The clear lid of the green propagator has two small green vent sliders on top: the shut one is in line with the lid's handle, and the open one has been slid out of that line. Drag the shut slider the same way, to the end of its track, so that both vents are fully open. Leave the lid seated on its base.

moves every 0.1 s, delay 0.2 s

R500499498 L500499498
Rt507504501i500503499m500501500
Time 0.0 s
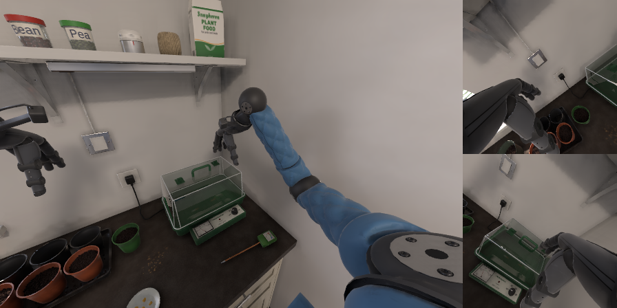C527 R496565371500600500443500582096t517487622i529606624m506607625r482607621e557576338 L394552323500600500557500418096t517513622i529394623m506393625r482393621e396561251

Rt537526501i501512494m500509498r500504499
Rt558556488i503527483m500525493r499513495
Rt551581468i504532476m500533487r497527485
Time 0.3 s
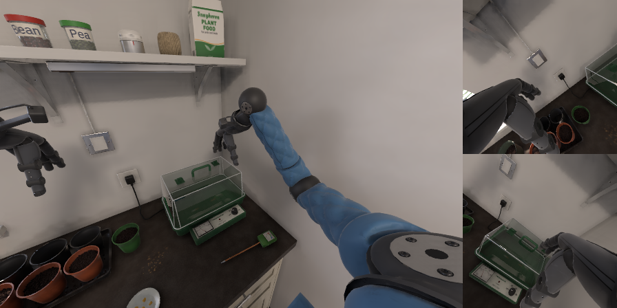C527 R496565371500600500443500582096t518488622i529607623m506607625r482607621e557576338 L394552323500600500557500418096t517513622i529394623m506393625r482393621e396561251

Rt511588454i503524481m500530484r497530480
Rt483565463m500521484
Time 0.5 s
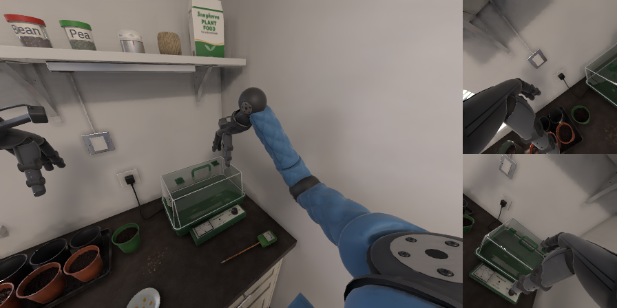C527 R496565371500600500443500582090t554511623i530616619m506618623r482612620e557576338 L394552323500600500557500418096t517513622i529394623m506393625r482393621e396561251

Rt480531482m500509491
Rt491508497i500499500m500501498r500503497
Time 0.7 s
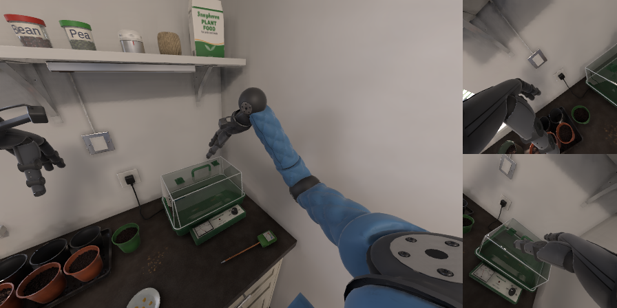C527 R496565371500600500443500582053t583569594i532636604m506641612r479633608e557576338 L394552323500600500557500418096t517513622i529394623m506393625r482393621e396561251

Rt496493507i497476519m500479514r501490508
Rt491479512i494443528m500427517r505451521
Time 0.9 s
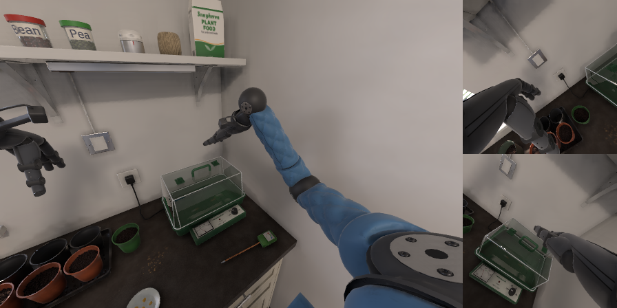C527 R496565371500600500443500582030t565599576i533640600m506650604r478641600e557576338 L394552323500600500557500418096t517513622i529394623m506393625r482393621e396561251

Rt479467511i492422519m500402483r508411500
Rt465459500i494434505m500422456r507415462
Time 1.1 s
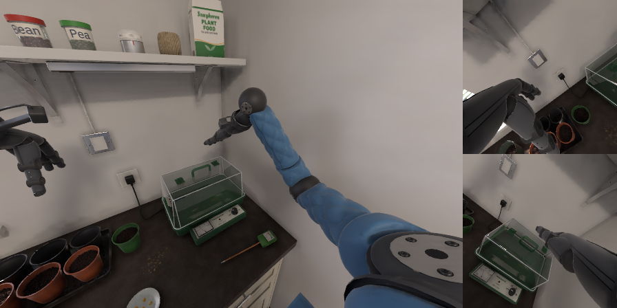C527 R496565371500600500443500582025t565597578i532633607m506644609r479640602e557576338 L394552323500600500557500418096t517513622i529394623m506393625r482393621e396561251

Rt469460491m500467456r503451447
Rt478467482i498481496
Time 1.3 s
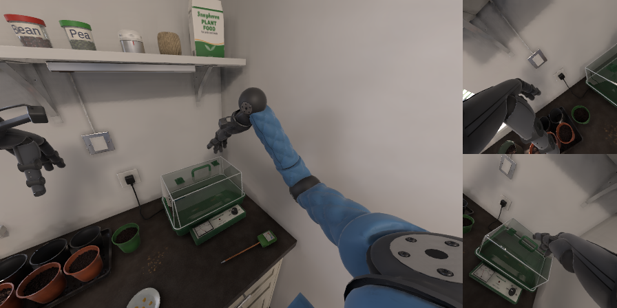C527 R496565371500600500443500582000t556587592i527588628m506577620r484590620e557576338 L394552323500600500557500418096t517513622i529394623m506393625r482393621e396561251

Rt483472476i499488496m500499494
Ri499490496
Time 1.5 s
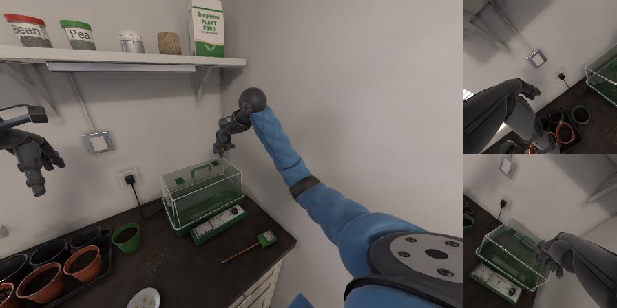C527 R496565371500600500443500582000t544573607i525562628m506545581r487542579e557576338 L394552323500600500557500418096t517513622i529394623m506393625r482393621e396561251

Rt484466477i499494496
Rt491466500i500504501
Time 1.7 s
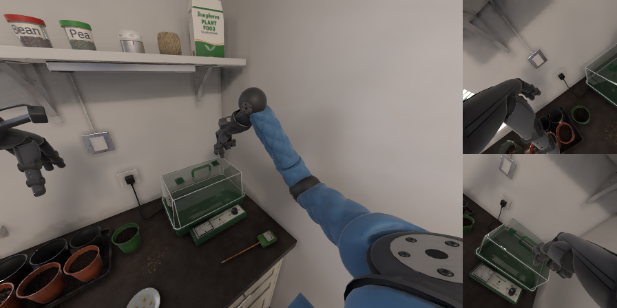C527 R496565371500600500443500582000t542579607i524558627m506544576r487541567e557576338 L394552323500600500557500418096t517513622i529394623m506393625r482393621e396561251

Rt493477505i501514505
Ri502519509
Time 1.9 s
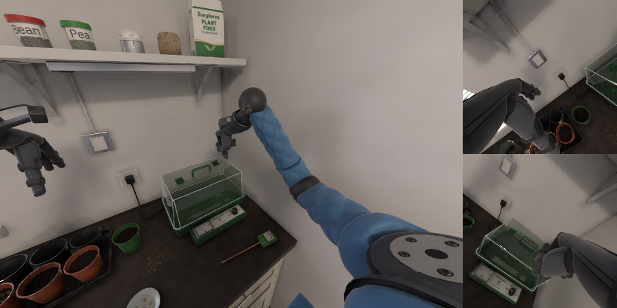C527 R496565371500600500443500582000t535567578i522531616m506544575r487541567e557576338 L394552323500600500557500418096t517513622i529394623m506393625r482393621e396561251

Rt493478506i502519508
Rt494478506i502523511
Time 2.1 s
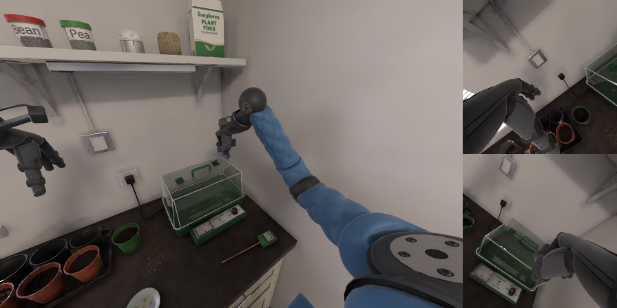C527 R496565371500600500443500582000t535566578i522524611m506544575r487541567e557576338 L394552323500600500557500418096t517513622i529394623m506393625r482393621e396561251

Rt494478508i502530516
Rt494478507i502528516
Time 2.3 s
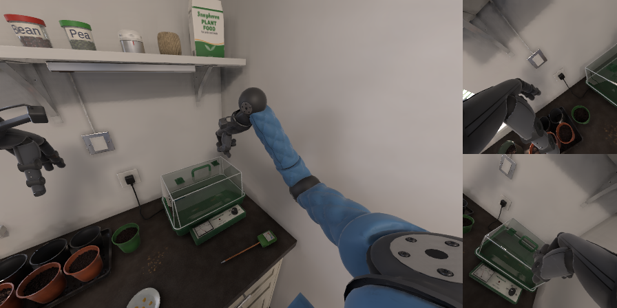C527 R496565371500600500443500582000t535565578i521519604m506544575r487541567e557576338 L394552323500600500557500418096t517513622i529394623m506393625r482393621e396561251

Rt494477509i502529517
Rt494477508
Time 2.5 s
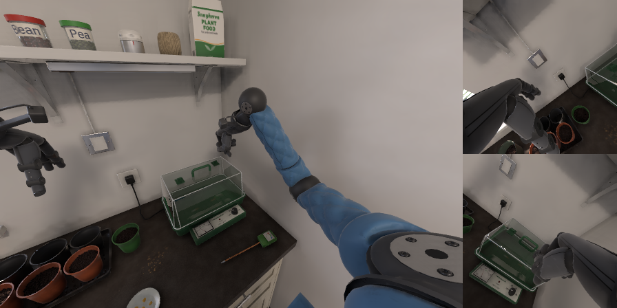C527 R496565371500600500443500582000t535565578i521517599m506544575r487541567e557576338 L394552323500600500557500418096t517513622i529394623m506393625r482393621e396561251

R499499499t494477509
R497500499t494478508e502498501
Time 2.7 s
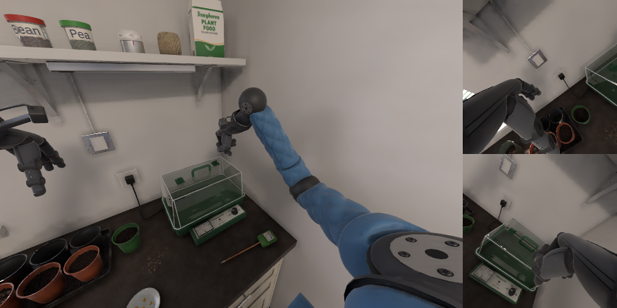C527 R496565371500600500443500582000t535565578i521516595m506544575r487541567e557576338 L394552323500600500557500418096t517513622i529394623m506393625r482393621e396561251

R494502499501500500500t494478509e504496501
R491505500502500499500e505496501
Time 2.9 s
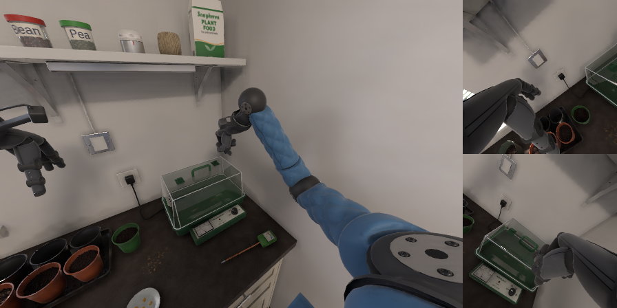C527 R495565371500600500443500582000t535565578i521515594m506544575r487541567e556576338 L394552323500600500557500418096t517513622i529394623m506393625r482393621e396561251

R487507500t494478510e504494502
R483509501502500499500t494478509e502495502
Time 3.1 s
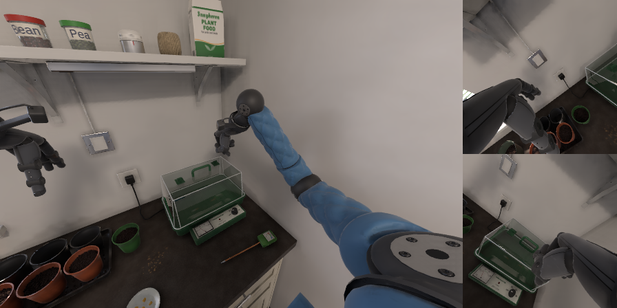C527 R494566371500600501443500582000t535565578i521515594m506544575r487541567e558575338 L394552323500600500557500418096t517513622i529394623m506393625r482393621e396561251

R480511502503500499500t494478510i502530522e500492503
R478514502503500500500t494479509e495496502
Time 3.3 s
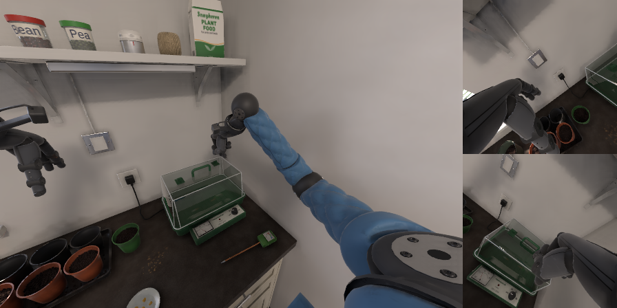C527 R491568372501600502443499582000t535565578i521515594m506544575r487541567e558574338 L394553323500600500557500418096t517513622i529394623m506393625r482393621e396561251

R477515502503500500500t494478510i502530521
R475516502504499499500t494479509
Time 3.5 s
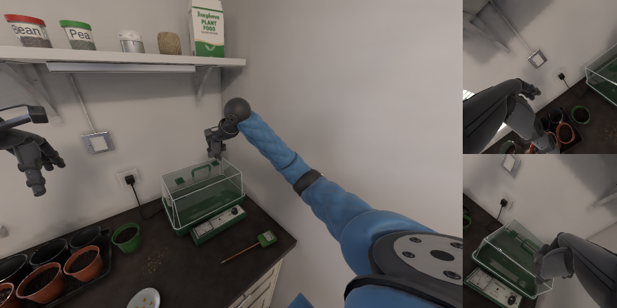C527 R486571373502600504443498582000t535565579i521515594m506544575r487541567e559572339 L394552323500600500557500418096t517513622i529394623m506393625r482393621e396561251

R473517502504499499500t494479510
R472517502504500499500t494479508
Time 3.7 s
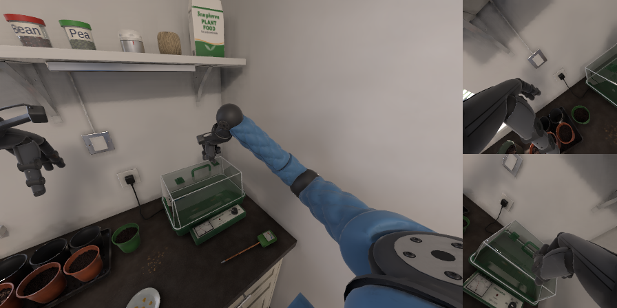C527 R481575374503600506443496582000t535565579i521515593m506544575r487541567e557573339 L394552323500600500557500418096t517513622i529394623m506393625r482393621e396561251

R472517502504500499500t494479509i502532524
R473516502504500499500i502533524
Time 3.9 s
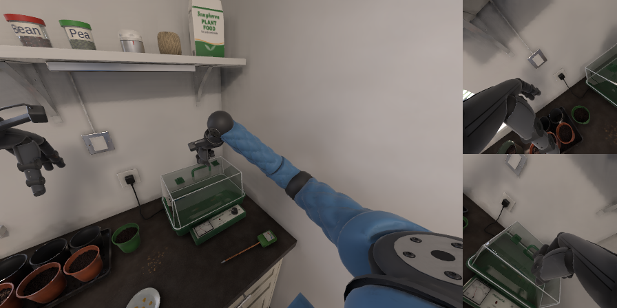C527 R475579375504600509442495582000t536564579i521515593m506544575r487541567e553574339 L394552323500600500557500418096t517513622i529394623m506393625r482393621e396561251

R474515502503500499500
R475515502503500499500
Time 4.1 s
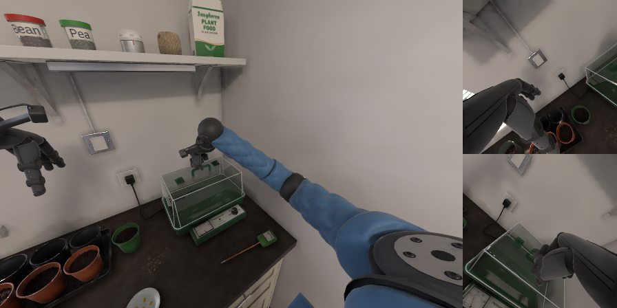C527 R468583376505599512442493581000t536564579i521515593m506544575r487541567e548575338 L394552323500600500557500418096t517513622i529394623m506393625r482393621e396561251

R477514502504500500500
R479512503504500500500
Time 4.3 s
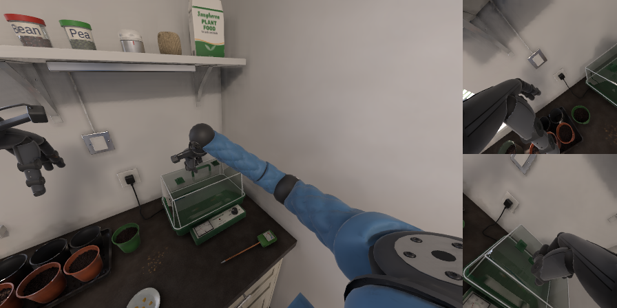C527 R463586376506599514442492581000t536564579i521515593m506544575r487541567e544576337 L394552322500600500557500418096t517513622i529394623m506393625r482393621e396561251

R482510503e482505494
R485509502502499500500
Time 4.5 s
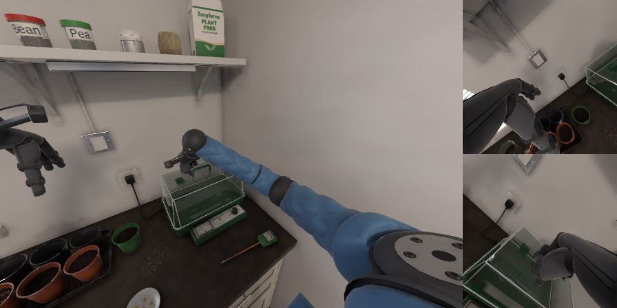C527 R458590377506598516442490581000t536564579i521515593m506544575r487541567e540577337 L394552322500600500557500418096t517513622i529394623m506393625r482393621e396561251

R489508501502499499500
R493505501
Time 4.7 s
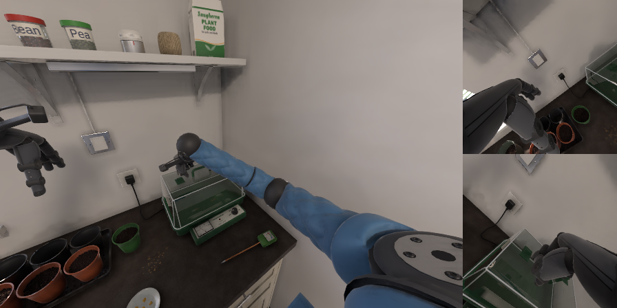C527 R454592378506598517442489581000t536564579i521515593m506544575r487541567e536578335 L394552322500600500557500418096t517513622i529394623m506393625r482393621e396561251

R496501500501500500500
Rt493480509
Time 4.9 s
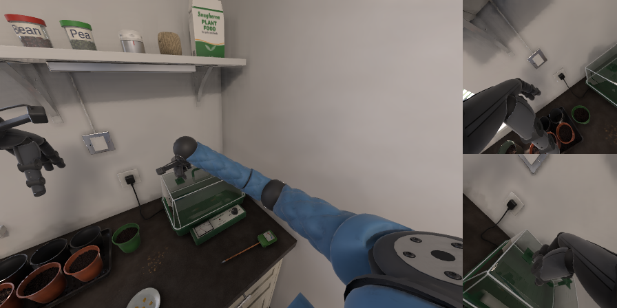C527 R452594379507598519442489580000t536564579i521515593m506544575r487541567e534579335 L394552322500600500557500418096t517513622i529394623m506393625r482393621e396561251

hold
hold
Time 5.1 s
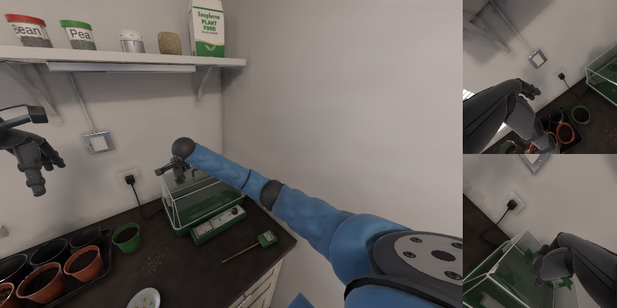C527 R451595379507598519442489580000t536564579i521515593m506544575r487541567e533579334 L394552322500600500557500418096t517513622i529394623m506393625r482393621e396561251

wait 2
R501498498
hold
R501498498
hold
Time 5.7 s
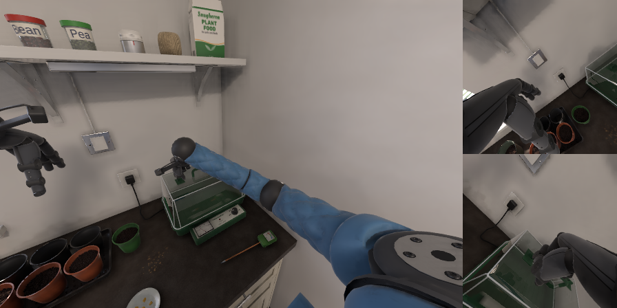C527 R451594379507598519442488580000t536564579i521515593m506544575r487541567e533579334 L394552322500600500557500418096t517513622i529394623m506393625r482393621e396561251

Ri502534524
Rt493481508i501520518
Rt492481507i501510507
Rt492481506i501510508
Rt492482505i501509509
Rt491482505i501509509
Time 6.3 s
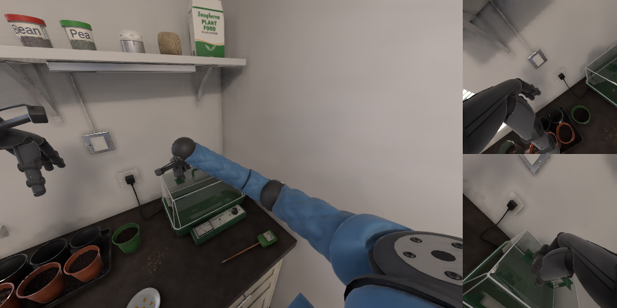C527 R451594379507598519442488580000t535564579i521515592m506544575r487541567e533579334 L394552322500600500557500418096t517513622i529394623m506393625r482393621e396561251

Rt491482504i501509510
hold
Ri500508510
Rt491483504i500508511
hold
Ri500508511
Rt491483503i500508511
Ri500509511
Rt494492504i500506503
Rt505507506i501509511
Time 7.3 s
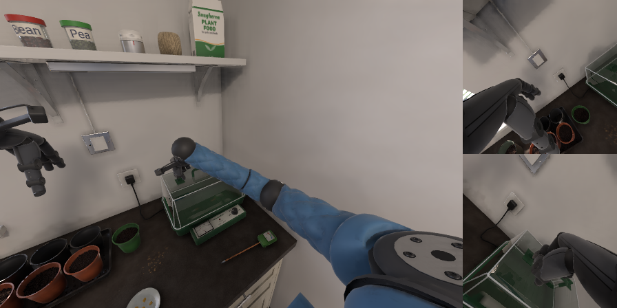C527 R451594379507598519442488580000t535564578i521515595m506544575r487541567e533579334 L394552322500600500557500418096t517513622i529394623m506393625r482393621e396561251

Rt509499512i501509511
Rt513483519
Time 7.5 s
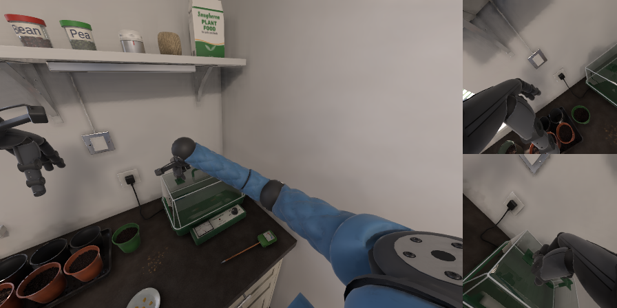C527 R451594379507598519442488580000t535566579i521515593m506544575r487541567e533579334 L394552322500600500557500418096t517513622i529394623m506393625r482393621e396561251

Rt516481518i501510510
Rt518477514i501511510
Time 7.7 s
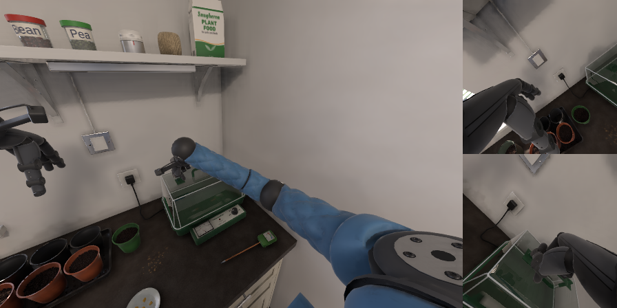C527 R451594379507598519442489580000t541567587i522522604m506544575r487541567e533579334 L394552322500600500557500418096t517513622i529394623m506393625r482393621e396561251

Rt519474509i501511509
Rt520474504i501512508
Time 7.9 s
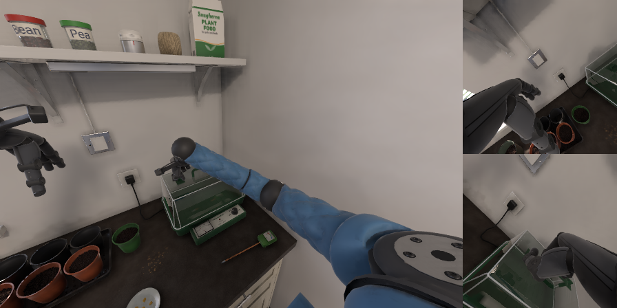C527 R451594379507598519442488580000t551553599i522527609m506544575r487541567e533579334 L394552322500600500557500418096t517513622i529394623m506393625r482393621e396561251

Rt519478500i501511507
Rt518484497i501511505
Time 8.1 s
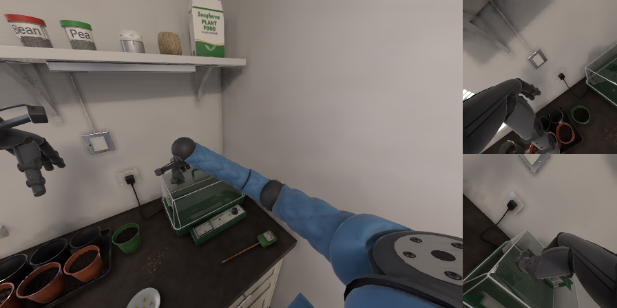C527 R451594379507598519442488580000t563537605i523535615m506544575r487541567e533579334 L394552322500600500557500418096t517513622i529394623m506393625r482393621e396561251

Rt517487494i501510504
Rt516488491i501509503
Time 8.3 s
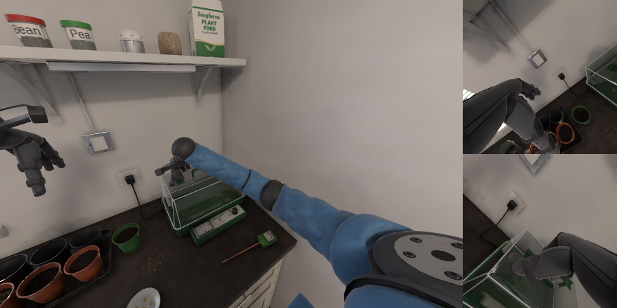C527 R451594379507598519442488580003t576524605i523542620m506544575r487541567e533579334 L394552322500600500557500418096t517513622i529394623m506393625r482393621e396561251

Rt515488489i501511503
Rt514489487i501510503
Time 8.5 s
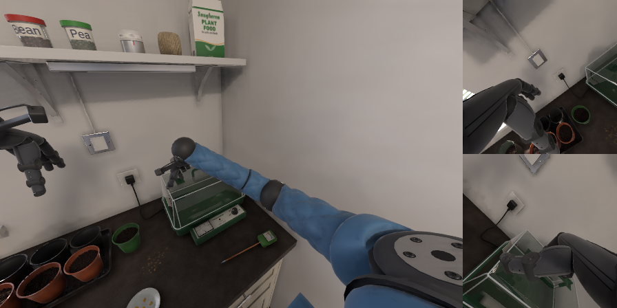C527 R451594379507598519442488580014t587516601i524548622m506544575r487541567e533579334 L394552322500600500557500418096t517513622i529394623m506393625r482393621e396561251

Rt513493487i501511502
Rt511497486i501511502
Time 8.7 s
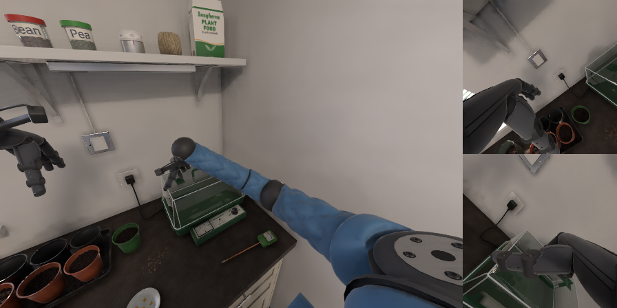C527 R451594379507598519442489580024t596508594i524555624m506544575r487541567e533579334 L394552322500600500557500418096t517513622i529394623m506393625r482393621e396561251

Rt510500486i501510501
Rt509501486i501511501
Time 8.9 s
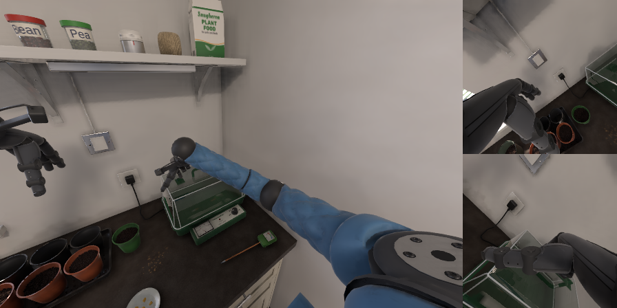C527 R451594379507598519442488580033t605503585i525561625m506544575r487541567e533579334 L394552322500600500557500418096t517513622i529394623m506393625r482393621e396561251

Rt508502486i501511501
Rt507504486i501511500
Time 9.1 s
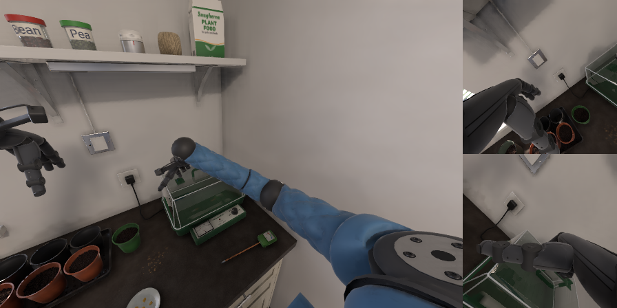C527 R451594379507598519442488580035t611504576i525568626m506544575r487541567e533579334 L394552322500600500557500418096t517513622i529394623m506393625r482393621e396561251

Rt506506486i501511500
Rt505505489i501510499
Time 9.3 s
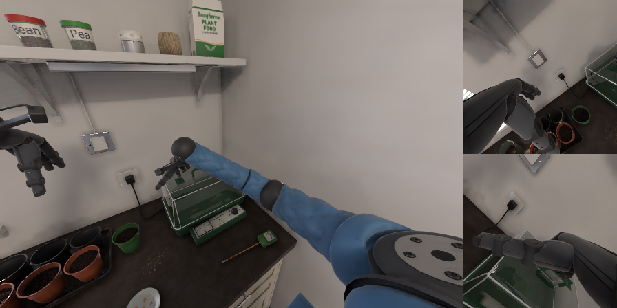C527 R451594379507598519442489580038t616505568i526575627m506544575r487541567e533579334 L394552322500600500557500418096t517513622i529394623m506393625r482393621e396561251

Ri501511499
Ri501510498
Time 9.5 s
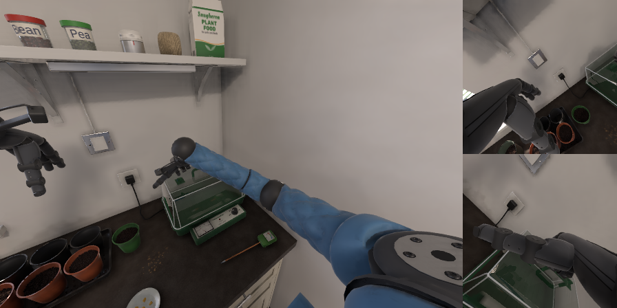C527 R451594379507598519442489580037t620509559i527582627m506544575r487541567e533579334 L394552322500600500557500418096t517513622i529394623m506393625r482393621e396561251

hold
R501500499
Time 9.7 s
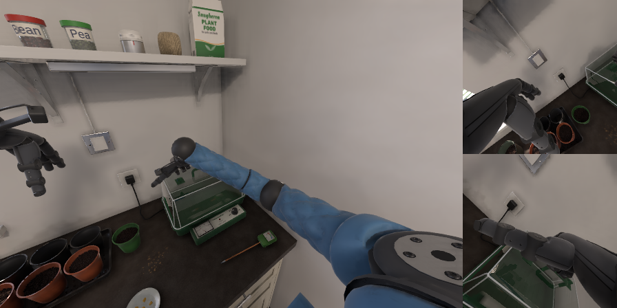C527 R451594379507598519442488580039t622511555i527589626m506544575r487541567e533579334 L394552322500600500557500418096t517513622i529394623m506393625r482393621e396561251

R501501499i500501500
R501502499
